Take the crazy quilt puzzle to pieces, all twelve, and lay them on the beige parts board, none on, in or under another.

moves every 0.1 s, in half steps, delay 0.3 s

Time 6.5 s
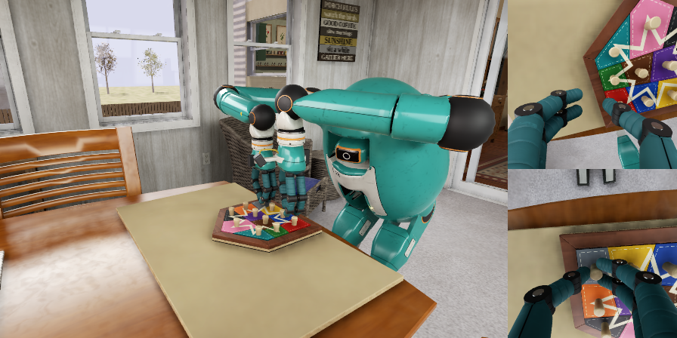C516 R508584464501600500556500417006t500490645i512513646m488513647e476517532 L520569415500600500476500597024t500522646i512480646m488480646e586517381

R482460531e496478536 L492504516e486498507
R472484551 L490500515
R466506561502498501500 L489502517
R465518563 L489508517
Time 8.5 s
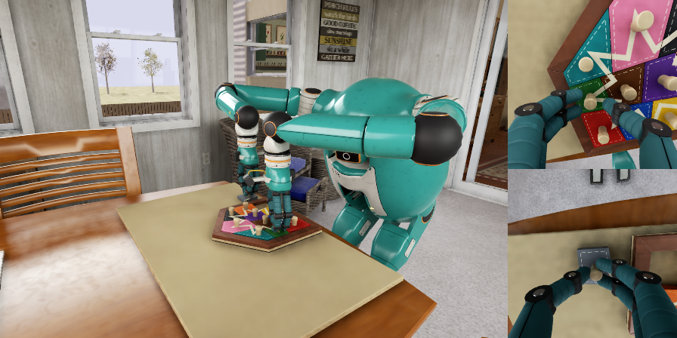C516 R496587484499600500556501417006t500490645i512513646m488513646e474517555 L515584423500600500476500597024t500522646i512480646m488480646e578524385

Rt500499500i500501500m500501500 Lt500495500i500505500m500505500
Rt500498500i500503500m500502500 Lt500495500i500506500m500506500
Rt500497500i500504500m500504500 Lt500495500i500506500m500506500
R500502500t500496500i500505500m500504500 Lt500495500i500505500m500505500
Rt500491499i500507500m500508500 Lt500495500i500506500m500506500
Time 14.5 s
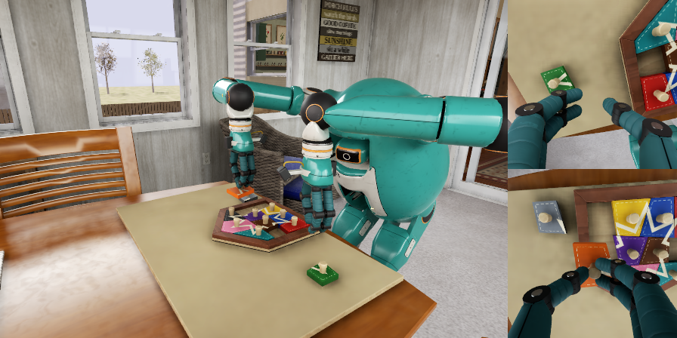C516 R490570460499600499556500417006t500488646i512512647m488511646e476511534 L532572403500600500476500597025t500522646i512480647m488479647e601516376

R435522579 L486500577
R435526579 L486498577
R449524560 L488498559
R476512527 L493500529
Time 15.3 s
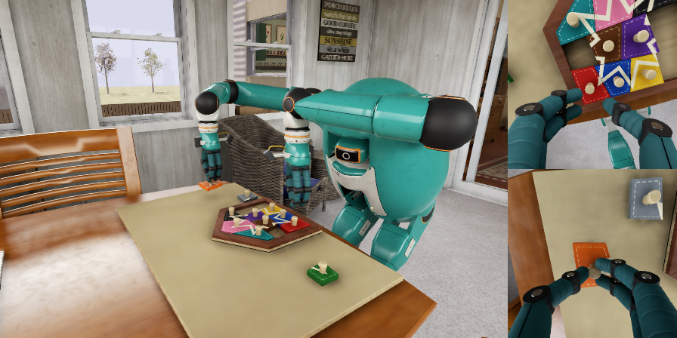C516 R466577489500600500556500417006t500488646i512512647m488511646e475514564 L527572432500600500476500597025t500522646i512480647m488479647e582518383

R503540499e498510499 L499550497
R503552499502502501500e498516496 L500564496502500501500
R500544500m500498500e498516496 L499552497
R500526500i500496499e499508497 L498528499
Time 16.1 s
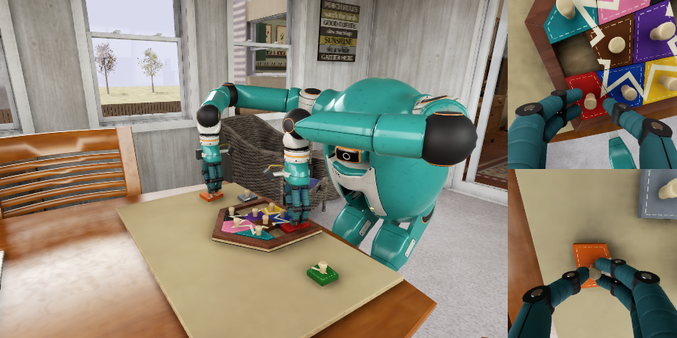C516 R466587489500600501556501417006t500489645i512512647m488511646e475517563 L527583432500600501476499597025t500522646i512480647m488479647e583524382

Rt500502499i500498499 Lt500494500i500505500m500505500
Rt500501500i500500501m500501500
Rt500499500i500502500m500502500 Lt500494500i500505500m500505500
Rt500497500i500503500m500503500 Lt500494500i500506500m500505500
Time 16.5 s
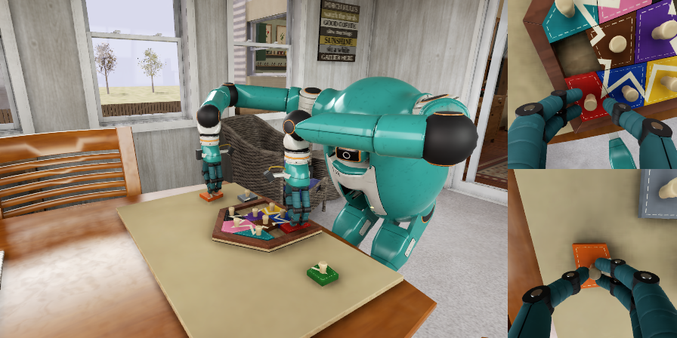C516 R466587489499600500556501417006t500488645i512511647m488511647e475517563 L527584432500600501476499597023t500521646i512480647m488480647e583524382

Rt500496500i500504499m500504500 Lt500494500i500506500m500505500
Rt500492500i500508500m500509500 Lt500494500i500506500m500505500
Ri500507500 Lt500499500i500506500m500505500
Rm500505500 Lt500498499i500502499m500501500
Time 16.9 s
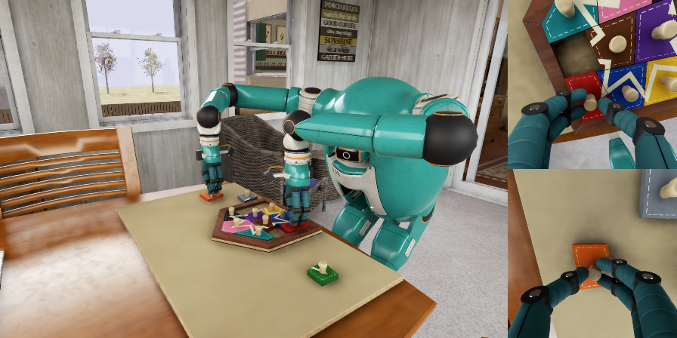C516 R466588489500600501556501417010t500486645i512514647m488513647e475517563 L527584432500600501476499597011t500514646i512486647m488485647e583524382

Ri500502500 Lt500495498i500504498m500503499
Lt500493497
R500486500
R500460500 L500498500t500494498
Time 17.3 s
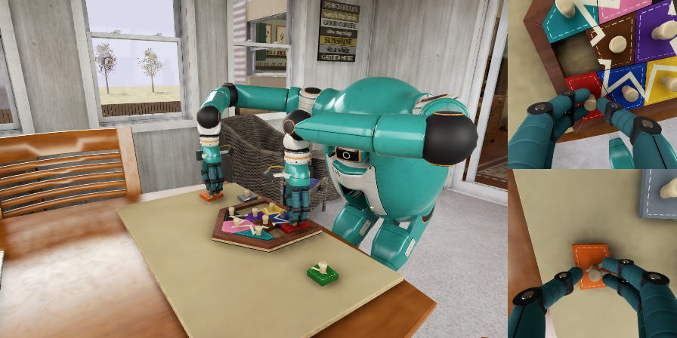C516 R466588489500600501556501417024t500479645i512521647m488520647e475517563 L527584432500600501476499597007t500513646i512489647m488488647e583524382

R504440491 L500484500m500503498
R511434472499498497500 L500464500
R523448446 L499448497
R534474424 L500436493
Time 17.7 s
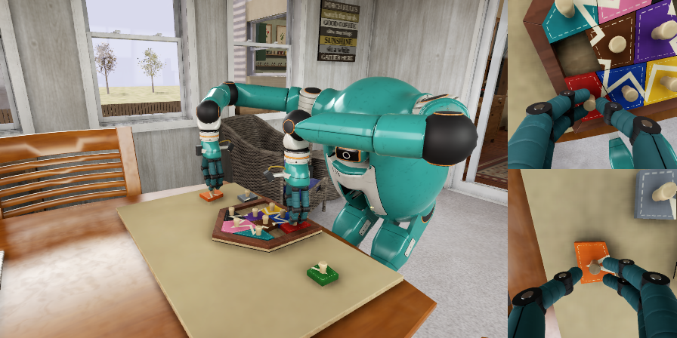C516 R466580488499600500556501417024t500479645i512521647m488520647e475515563 L527583432500600501476499597006t500511646i512489647m488488647e583523382

R540492412e497500415 L499444471
R540498407e503498410 L500474441e534486484
R540498407e508500410 L504500419e542496482
R540496407e515500410 L502508411e545498481
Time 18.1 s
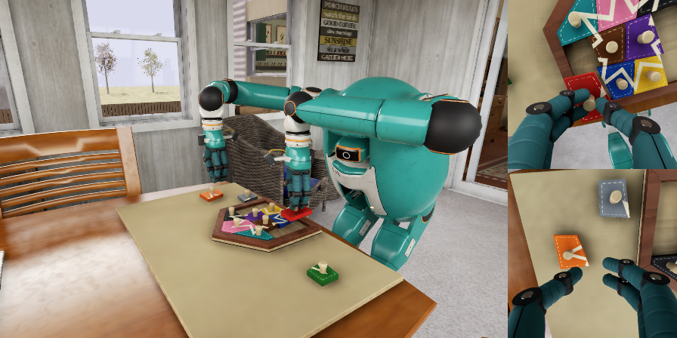C516 R473573474501600500556500417024t500479645i512521647m488520647e474513549 L527571429499600500476499597006t500511646i512489647m488488646e584518381

R541498410e521500409 L502522411498500499500
R539496409 L501532413
R531498430 L503530433
R516500468 L502516468
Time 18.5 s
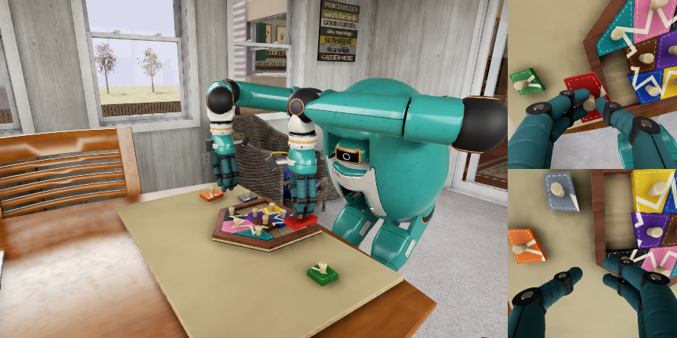C516 R482573454501600501556500417024t500479645i512521647m488520647e477513529 L527572411500600500476500597006t500511646i512489647m488488646e594517378

hold
R499500502
hold
L501500498
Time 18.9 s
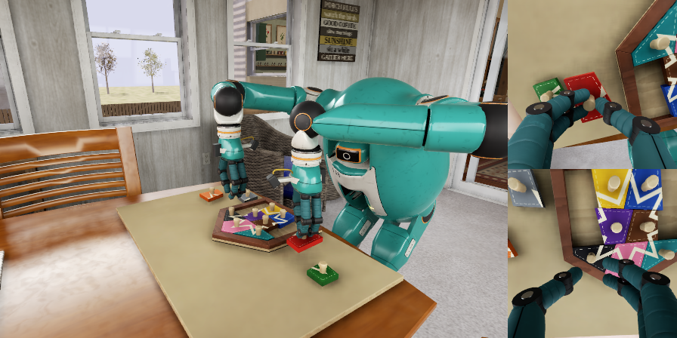C516 R486572444501600501556500417024t500479645i512521647m488520647e480514519 L528576402500600500476500597006t500511646i512489647m488488646e597519376

hold
hold
hold
R498534503499500502500 L502528501
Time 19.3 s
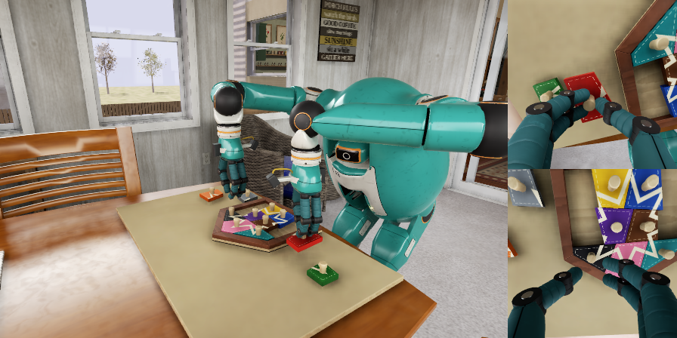C516 R486572444501600500556500417024t500479645i512521647m488520647e480514519 L528576402500600500476500597006t500511646i512489647m488488646e597519376

R497566508 L502554501
R497566508 L502556501
R499542502 L500536500
R500520500 L500518500
R500506500
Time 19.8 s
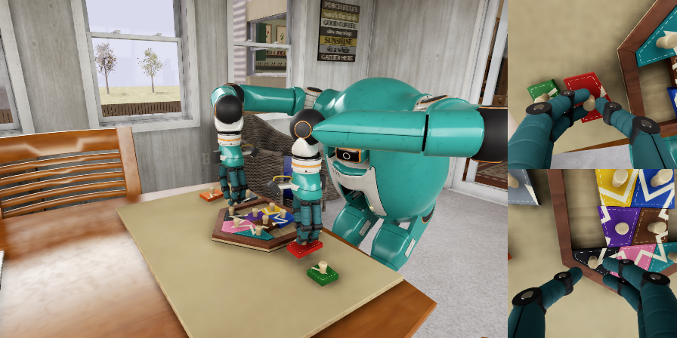C516 R486581446500600500556500417024t500479645i512521647m488520647e479519521 L528584402500600500476500597006t500511646i512489647m488488646e597523376

hold
L500504500500500500500
Rt500503500i500495500m500496500 Lt500497499m500503500
Rt500504500m500495500 Lt500499500i500501500m500501500
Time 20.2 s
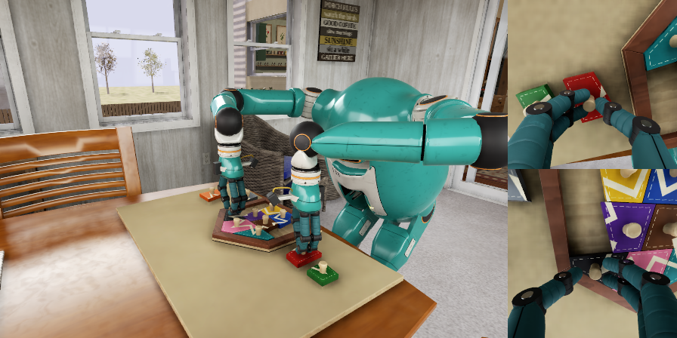C516 R486585446500600500556500417024t500479645i512521647m488520647e479521521 L528586402500600500476500597005t500511646i512489647m488488646e597524376

Rt500504500i500495500m500495500 Lt500501500i500499500m500499500
Rt500504500i500494500m500495500 Lt500502500i500498500m500498500
Rt500504500i500495500m500495500 Lt500503500i500496500m500496500
Rt500504500i500494500m500495500 Lt500504500i500495500m500496500
Rt500504501i500494500m500495500 Lt500509500i500492500m500491500
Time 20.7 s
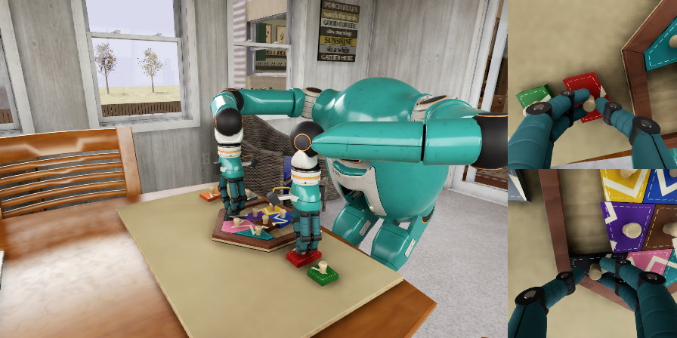C516 R486585446500600500556500417017t500482645i512517647m488516647e479521521 L528586402500600500476500597006t500512646i512488647m488487647e597524376

Rt500504501i500499500m500497500 Lm500494500
Rt500501500i500498499m500499499 Lm500497500
Rt500503498i500495498m500496498
L500496500
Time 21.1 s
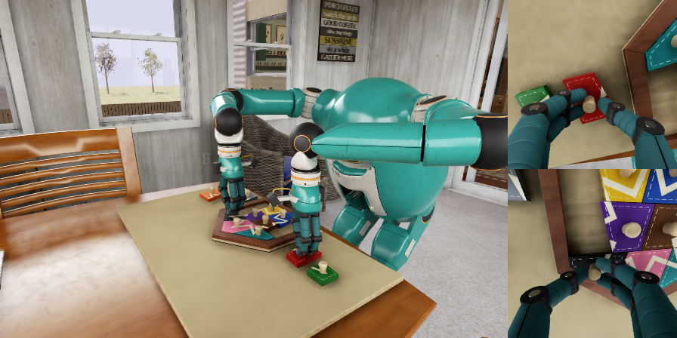C516 R486585445500600500556500417008t500486645i512512647m488512647e479521521 L528587402500600500476500597016t500517646i512484647m488482647e597524376

R500500500t500504498i500494498m500495499 L500474500
R500494500 L496448502
R500476500 L482436513500494500500
R499456502i500496499 L469438523500488500500
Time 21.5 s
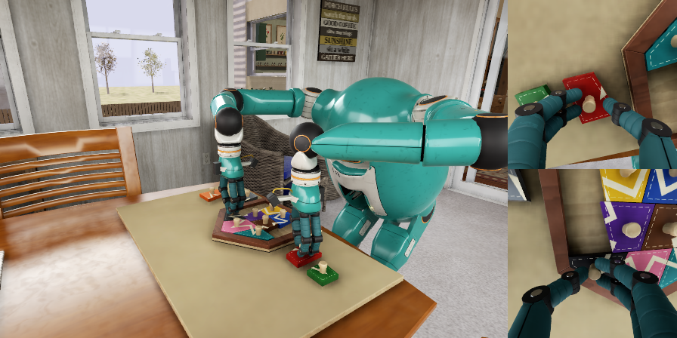C516 R486585445500600500556500417007t500487645i512511647m488511647e479521521 L528587402500600500476500597026t500522646i512479647m488479647e597524376

R500440504e501462506 L462460526500486500500
R500434514 L466486523500488500500
R498456551 L470498521500488500500
R499486587 L470498521500486500500
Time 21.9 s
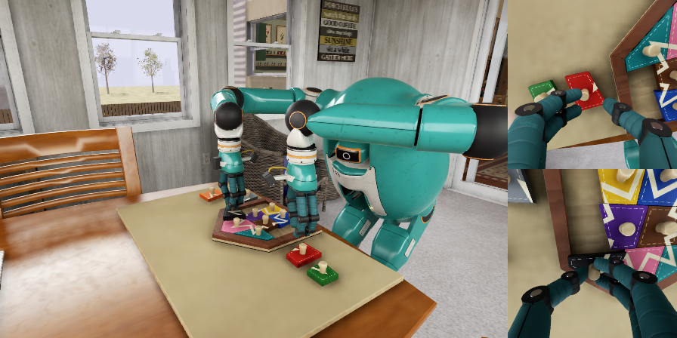C516 R486580446500600500556500417006t500487645i512510647m488511647e479518521 L524574404500600500472500596026t500522646i512479647m488479647e594519377

R497502605 L469498523500486500500
R498502608 L469498523500486500500
R499506606503502499500e491490603 L471498519500486500500
R500508604e499488602 L471498519500488500500e467494519
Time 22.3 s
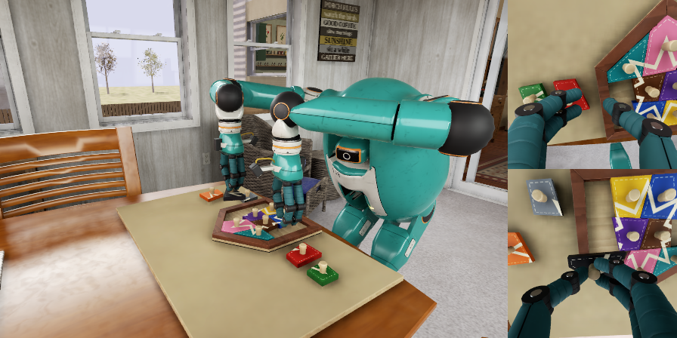C516 R486571456500600500556500417006t500487645i512510647m488511647e477513531 L517572409500600500462500593026t500522646i512479647m488479647e586519381

R498512603e506494601 L470498521500488500500e472492518
R497518605e512500607 L469498523500486500500
R497522605e520498606 L470498521499486502500
R498524599e527494595 L473498520499488502500
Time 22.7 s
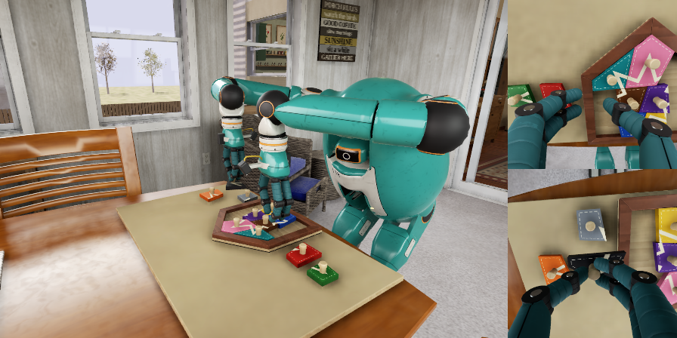C516 R485572482499600500556500417006t500487645i512510647m488511647e475511559 L510572414500600500452500588026t500522646i512479647m488479647e577518385

R499516561 L482500513
R500506522 L495502504500498500500
hold
hold
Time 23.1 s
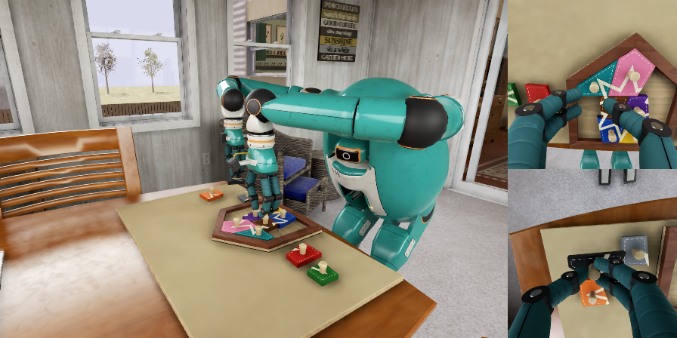C516 R484577503500600500556500417006t500487645i512510647m488511647e480510578 L504571419500600500444500583026t500522646i512479647m488479647e572518389

R498528499 L500534500
R496554500 L498564499
R497554498 L499564497
R498536499 L498542499
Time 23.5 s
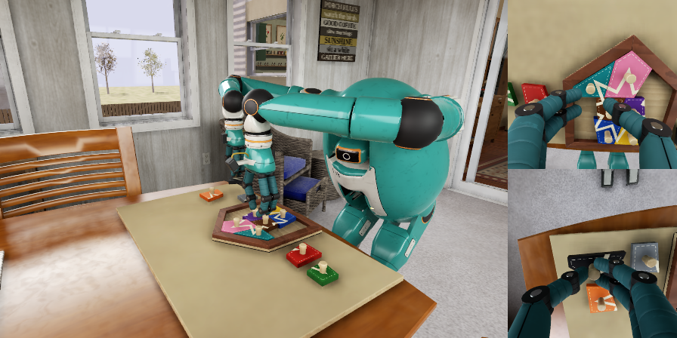C516 R484577504500600500556500417006t500487645i512510647m488511647e480510578 L504572419500600500444500583026t500522646i512479647m488479647e572518389

R502518501 L500520500500500500500
L500506500
R502504501500498500500
hold
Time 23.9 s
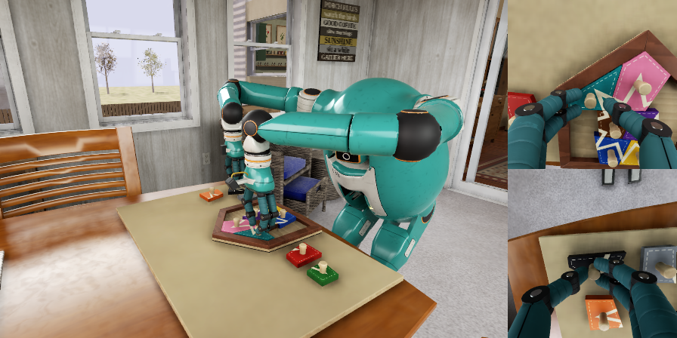C516 R484587504500600500556500417006t500487645i512510647m488511647e478514577 L503584419500600500444500583026t500522646i512479647m488479647e572525389

hold
hold
L500500500
L499500502
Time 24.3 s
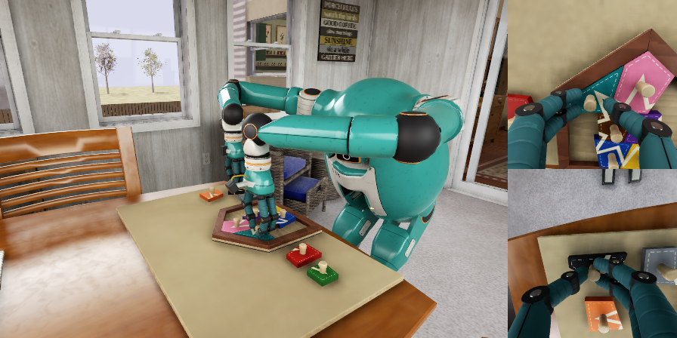C516 R484587504500600500556500417006t500487645i512510647m488511647e478514577 L503584419500600500444500583026t500522646i512479647m488479647e572525389

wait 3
Rt500502499i500499499m500498499 Lt500493500i500506500m500505500
Rt500501500i500499500m500499500
Rt500498500i500502500m500502500 Li500506500m500505500
Rt500497500i500503500m500503500 Lt500493499i500506499m500505500
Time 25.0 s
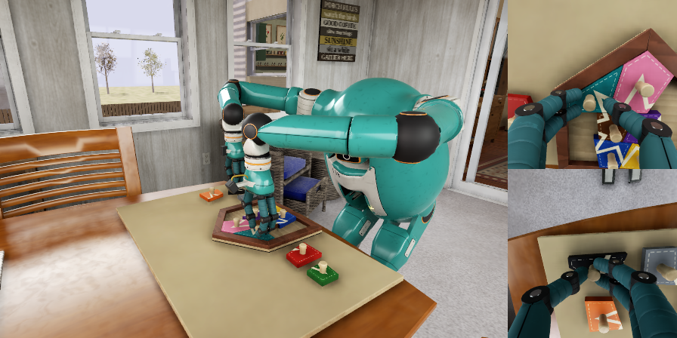C516 R484587504500600500556500417006t500487645i512510647m488511647e478514577 L503584419500600500444500583025t500522646i512479647m488479647e571525389

Rt500496500i500505500m500504500 Lt500494500i500506500m500505500
Rt500492500i500510500m500509500 Lt500494500i500506500m500505500
Rt500495500 Lt500499500i500501500m500505500
Rt500496500 Lt500497498i500502499m500502499
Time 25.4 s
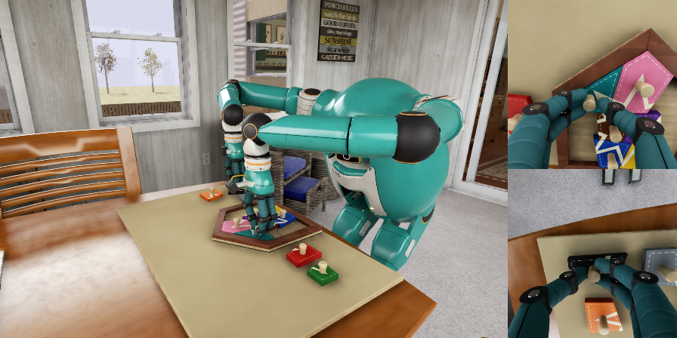C516 R484588504500600500556500417010t500485645i512511647m488513647e478515577 L503584419500600500444500583010t500513646i512486647m488485647e571525389

Rt500499500 Lt500495497i500503498m500503498
Lt500495498m500502499
R500486500 Li500502499m500502499
R500462500 L500498500t500497499
